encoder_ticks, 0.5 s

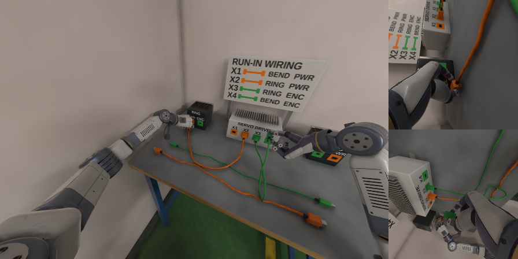R joints 43 34 -15 111 68 -91 172, 595 -157 177, 64 76 -11, -9 -6 -99, 5, tips 17 32 125, 16 59 126, 6 45 63, -10 43 56, -22 42 51. L joints 59 35 -48 62 84 -45 -82, 776 249 19, 65 8 -76, -24 96 -11, 7, tips 15 -31 124, 15 -63 125, 7 -44 68, -10 -40 61, -20 -40 55. Torso joints 631. Base. Head 16 36. Camera 134 24 498, 78 22 -59, 28 -96 0
2535,2435,1874,3316,2824,1012,4007,5,17,32,125,16,59,126,6,45,63,-10,43,56,-22,42,51,2724,2446,1503,2753,3007,1536,1111,7,15,-31,124,15,-63,125,7,-44,68,-10,-40,61,-20,-40,55,631,0,0,2048,2231,2458

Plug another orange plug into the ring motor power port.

2535,2435,1874,3316,2824,1012,4007,0,18,51,119,19,40,118,6,45,63,-10,43,55,-22,42,51,2723,2446,1504,2753,3008,1536,1110,0,20,-67,107,22,-29,107,7,-45,63,-10,-42,56,-21,-41,52,631,0,0,2048,2231,2458
